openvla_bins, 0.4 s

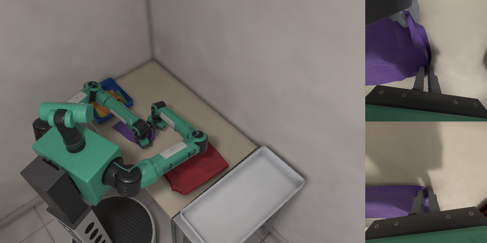R -174 77 1877, -18 74 65, 86 43 -26, 12. L -239 150 1822, -3 57 82, 49 72 -49, 10. Base. Camera 1543, 0 -61 -79

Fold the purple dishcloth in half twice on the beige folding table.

126 127 128 131 122 132 12 127 127 129 136 125 129 16 128 128 128
